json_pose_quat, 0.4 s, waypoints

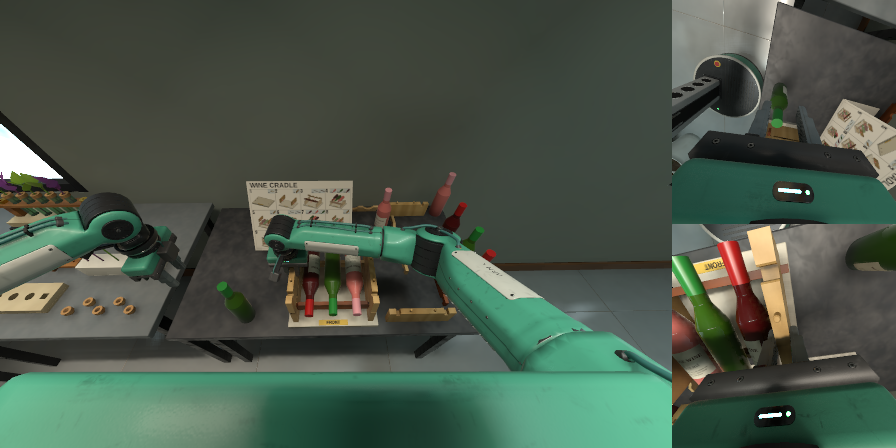R 487 141 171, 0 0 -100, -2 100 0, 18. L 400 399 323, 0 0 -100, 99 10 0, 37. Base. Head 0 49. Camera 133 3 827, 65 0 -76, 0 -100 0
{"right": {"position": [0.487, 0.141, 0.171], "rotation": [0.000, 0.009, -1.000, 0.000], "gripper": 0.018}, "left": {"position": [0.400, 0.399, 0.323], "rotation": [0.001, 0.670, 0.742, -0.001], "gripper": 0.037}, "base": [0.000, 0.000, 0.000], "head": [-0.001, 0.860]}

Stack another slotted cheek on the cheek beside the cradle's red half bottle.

{"right": {"position": [0.487, 0.141, 0.161], "gripper": 0.000}, "head": [0.001, 0.862]}
